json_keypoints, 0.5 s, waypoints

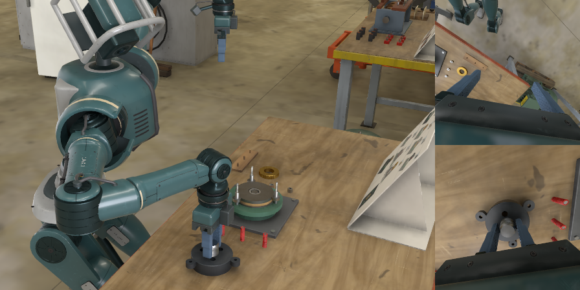R 331 -349 45, 0 0 -100, 38 92 0, 36. L 325 328 295, 0 0 -100, 0 100 0, 110. Base. Camera 371 -1418 822, -3 90 -44, 100 4 2
{"right": {"points": [331.0, -349.6, 164.8, 320.0, -375.2, 44.8, 341.6, -323.4, 44.9]}, "left": {"points": [325.3, 328.2, 414.8, 325.3, 393.2, 294.8, 325.5, 263.2, 294.8]}, "base": [0.0, 0.0, 0.000]}

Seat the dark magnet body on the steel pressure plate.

{"right": {"points": [331.0, -349.6, 174.8, 327.0, -358.6, 54.8, 334.7, -340.0, 54.8]}, "left": {"points": [325.5, 328.1, 414.5, 325.4, 393.1, 294.5, 325.6, 263.1, 294.5]}}
